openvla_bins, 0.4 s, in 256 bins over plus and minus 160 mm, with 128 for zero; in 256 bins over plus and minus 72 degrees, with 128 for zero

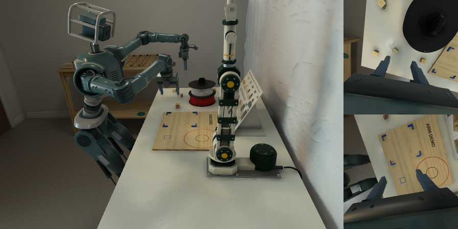R -10 -123 1454, 13 70 70, 98 3 -21, 80. L 102 -351 1948, 7 90 44, 0 44 -90, 56. Base. Camera 786, -6 -90 -44

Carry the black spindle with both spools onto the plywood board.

128 128 128 128 128 128 185 128 128 128 128 128 128 131 149 88 124
